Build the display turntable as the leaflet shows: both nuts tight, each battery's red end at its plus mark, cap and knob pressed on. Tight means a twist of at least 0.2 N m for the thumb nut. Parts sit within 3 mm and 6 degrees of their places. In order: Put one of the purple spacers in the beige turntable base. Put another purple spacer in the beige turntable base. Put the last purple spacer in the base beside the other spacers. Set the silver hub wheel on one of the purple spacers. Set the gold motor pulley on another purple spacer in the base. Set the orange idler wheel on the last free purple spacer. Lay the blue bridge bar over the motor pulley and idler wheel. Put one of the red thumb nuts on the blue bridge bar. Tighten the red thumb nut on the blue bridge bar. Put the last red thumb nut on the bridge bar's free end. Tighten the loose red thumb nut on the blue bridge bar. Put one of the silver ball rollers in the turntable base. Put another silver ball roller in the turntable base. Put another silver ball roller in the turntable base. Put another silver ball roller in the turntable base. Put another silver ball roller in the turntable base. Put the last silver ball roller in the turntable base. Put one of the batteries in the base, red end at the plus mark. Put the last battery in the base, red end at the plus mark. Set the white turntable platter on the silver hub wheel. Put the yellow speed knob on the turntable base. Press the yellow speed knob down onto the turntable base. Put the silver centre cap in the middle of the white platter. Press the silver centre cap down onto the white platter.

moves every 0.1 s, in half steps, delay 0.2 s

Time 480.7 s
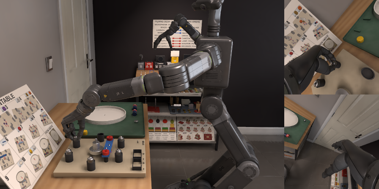C516 R534536680500600500403499524096t515488623i521606624m504606625r487607622l472604602e611528719 L430608482502600500595499469011t513467624i525441626m506440625r490457556l479458551e525540463

Lt501508500i500490500m500490501r500501504l500501503
Lt501508500i499491500m500488501r500502506l500502504
Lt501505500m500491500r500502507l500501504
Lt501502500m500499500r500501505l500501505
Lm500503500r500501504l500501504
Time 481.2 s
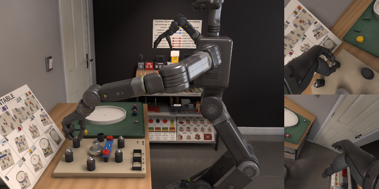C516 R534536680500600500403499524096t515488623i521606624m504606625r487607622l472604602e611528719 L430608482502600500595498469030t514475624i524431626m506429626r490459561l479460554e525540463

Ll500501504
Lr500500501
hold
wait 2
L500494500
L500488502
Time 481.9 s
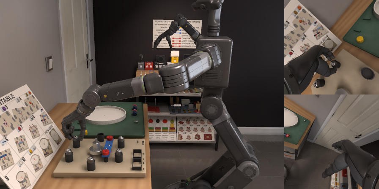C516 R534536680500600500403499524096t515488623i521606624m504606625r487607622l472604602e611528719 L430608482502600500595498469030t515476624i524430626m506431625r490460566l479461560e525540463

L501476504
L499470508
L500468522
L500472545e496484501
Re502498500 L499478571
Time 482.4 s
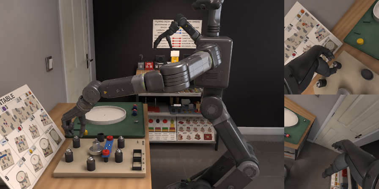C516 R534536680500600500403499524096t515488623i521606624m504606625r487607622l472604602e611528719 L430603484502600500595499469030t515476624i524430626m506431625r490460566l479461560e526538462

L499482592
L499488604
L497494606500500502500
L495498603
L493500603
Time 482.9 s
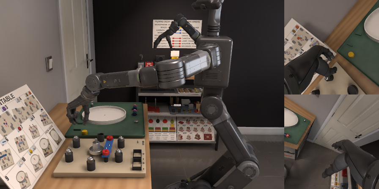C516 R534536680500600500403499524096t515488623i521606624m504606625r487607622l472604602e611527719 L429599507501600500595499469030t515476624i524430626m506431625r490460566l479461560e521536466

L491498605500500502500
L489498606
L490496610501500504500
L492498611e455504555
L496500609
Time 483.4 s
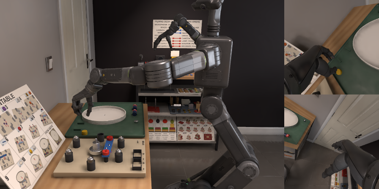C516 R534536680500600500403499524096t515488623i521606624m504606625r487607622l472604602e611527719 L427599534499600501595501469030t515476624i524430626m506431625r490460566l479461560e510539477

L497500606502500502500
L497502604
L495500605501502504500
L491502605e464506578
L490504601500500502500
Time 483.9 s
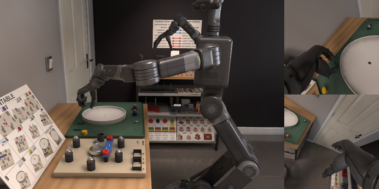C516 R534536680500600500403500524096t515488623i521606624m504606625r487607622l472604602e611527719 L425599563498600502595503468030t515476624i524430626m506431625r490460566l479461560e500541493

L493502603
L497500602501500504500
L494498601e482504587
L494500601503500504500
L493508603
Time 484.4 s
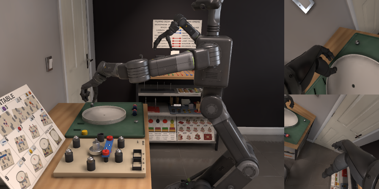C516 R534537681500600500403500524096t515488623i521606624m504606625r487607622l472604602e611527719 L423600590496600502595504468030t515476624i524430626m506431625r490460566l479461560e493543516

L492516601
L490522598501500504500
L484524586e517510615
L484526568
L486524543
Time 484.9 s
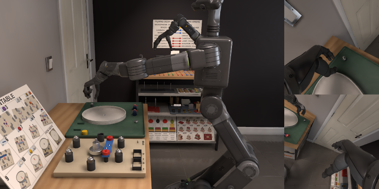C516 R534536681500600500403500524096t515488623i521606624m504606625r487607622l472604602e611528719 L420605616495600503595506468030t515476624i524430626m506431625r490460566l479461560e494546544

L493526520
L496522503
L499518496
L501512496500500502500
L501506496
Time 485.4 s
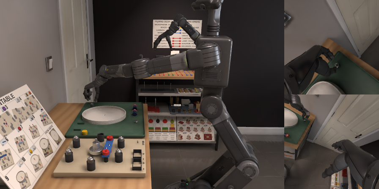C516 R534536681500600500403500524096t515488623i521606624m504606625r487607622l472604602e610527719 L418612622494600503595506468030t515476624i524430626m506431625r490460566l479461560e498549556

hold
hold
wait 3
L501496496
L503496493
hold
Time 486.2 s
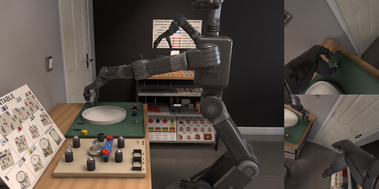C516 R534537681500600500403500524096t515488623i521606624m504606625r487607622l472604602e611527719 L418613622494600503595507468030t515476624i524430626m506431625r490460566l479461560e498550556

hold
L502498500
hold
hold
L502500498
